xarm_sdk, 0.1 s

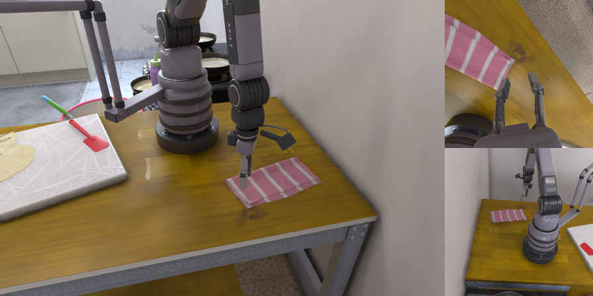R 318 -193 110, 1 0 -100, 29 -96 0, 33. Camera 557 -656 549, -44 69 -57, 84 54 -1
arm.set_servo_cartesian([317.8, -192.9, 109.5, 179.7, -0.3, 17.2])
arm.set_gripper_position(309)

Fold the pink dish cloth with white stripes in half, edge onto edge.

arm.set_servo_cartesian([317.9, -193.0, 145.6, 179.7, -0.2, 17.3])
